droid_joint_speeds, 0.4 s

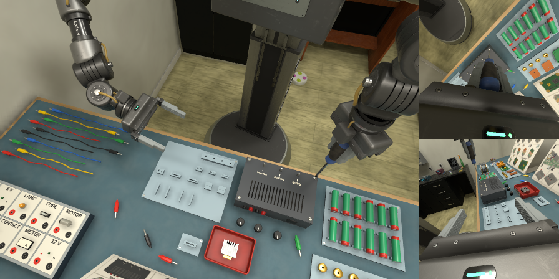R joints 80 39 -121 91 10 40 -114, 512 -85 167, -11 96 -25, 99 12 0, 110. L joints 119 48 -123 134 -70 7 127, 397 316 223, 0 0 -100, 70 71 0, 29. Torso joints 780. Base. Camera 777 200 719, -45 -28 -85, -50 86 -2

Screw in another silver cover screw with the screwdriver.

[0.00, 0.00, 0.00, 0.00, 0.00, 0.00, 0.00, 0.00, -0.06, 0.00, -0.01, -0.01, 0.02, -0.06, -0.01, 1.00, 0.000, 0.000, 0.000, 0.000]
